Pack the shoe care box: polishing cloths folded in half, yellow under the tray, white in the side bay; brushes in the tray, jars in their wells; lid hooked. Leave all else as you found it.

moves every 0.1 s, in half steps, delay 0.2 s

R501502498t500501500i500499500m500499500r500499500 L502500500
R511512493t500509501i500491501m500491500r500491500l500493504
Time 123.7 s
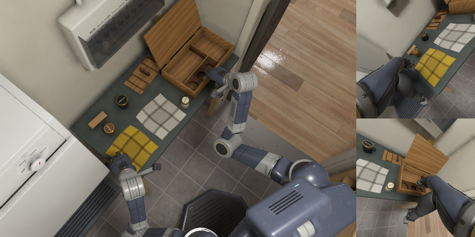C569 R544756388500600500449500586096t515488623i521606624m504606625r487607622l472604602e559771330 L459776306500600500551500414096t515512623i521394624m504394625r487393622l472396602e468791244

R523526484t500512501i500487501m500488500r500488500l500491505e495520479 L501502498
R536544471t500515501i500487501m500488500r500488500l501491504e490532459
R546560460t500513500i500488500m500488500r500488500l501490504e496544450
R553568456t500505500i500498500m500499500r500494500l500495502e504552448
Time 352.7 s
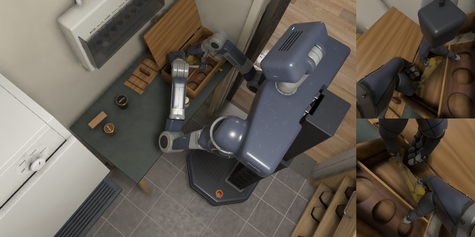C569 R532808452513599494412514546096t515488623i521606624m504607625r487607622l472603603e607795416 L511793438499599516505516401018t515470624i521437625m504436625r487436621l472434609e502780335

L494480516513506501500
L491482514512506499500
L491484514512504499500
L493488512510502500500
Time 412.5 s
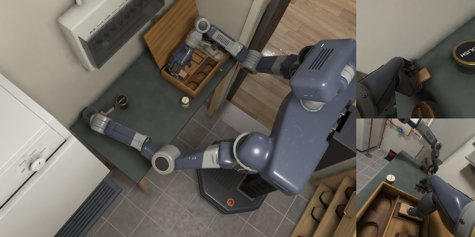C569 R513785423491599486431483430058t515510624i521584626m504584625r488584622l473584609e597775430 L413810371501600506574503433029t515474624i521430625m504430625r487431622l473433610e497753309

R513504443504530493500 Lt498480494
R511504444504528493500
R512508446506528492500
R513512450506528492500
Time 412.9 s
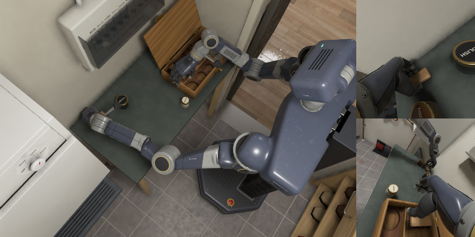C569 R515785408493600493415491448059t515509624i521584626m504584625r488585622l472587609e601782422 L413810371501600506574503433029t515474624i521430625m504430625r487430622l473433610e497753309

R512516454506528492500
R511528460505524495500
R510538467503518495500
R507534478501512498500
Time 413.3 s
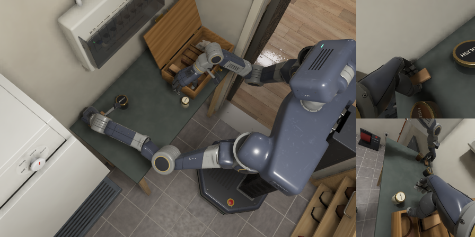C569 R517787399498600499406497465059t515509624i521584626m504584625r488585622l472587609e601785418 L413810371501600506574503433029t514474624i521430625m504430625r487430622l473433610e497753309

R503524487500508500500
R503516495
R501510498
R502506500500500500500
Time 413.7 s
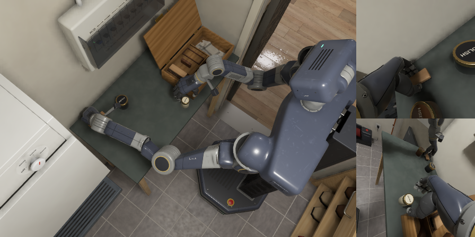C569 R518793394500600500403500475059t515509624i521584626m504584625r488585622l472587609e604788413 L413810371501600506574503433029t514474624i521430625m504430625r487430622l473433610e497753309

R502502500 Lt500480494
hold
hold
R500506498t500503500i500497500m500497500r500497500l500497500
R500514498t500507500i500498500m500498500
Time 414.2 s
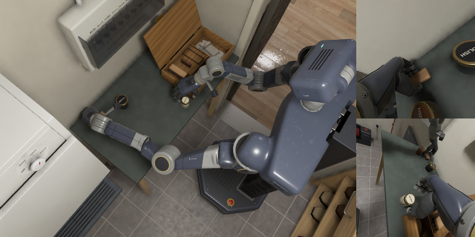C569 R518795394500600500403500475059t515509624i521584626m504584625r488585622l472587609e605788413 L413810371501600506574503433029t514474624i521430625m504430625r487430622l473433610e497753309

R500520498t500502500m500498500
R500524498t500507500i500497500m500498500
R500524498t500498500i500499500m500499500
R502522500t500498500
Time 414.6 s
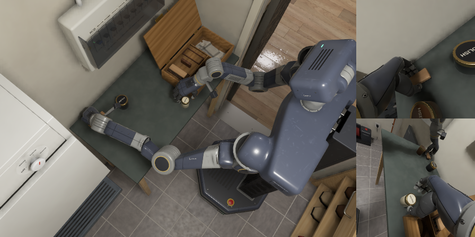C569 R518797394500600500403500475053t515514624i521582626m504582625r488582622l472583609e606789412 L413810371501600506574503433029t514474624i521430625m504430625r487430622l473433610e497753309

R502518500
R502514500
hold
Lt501480494i500511497r500503499
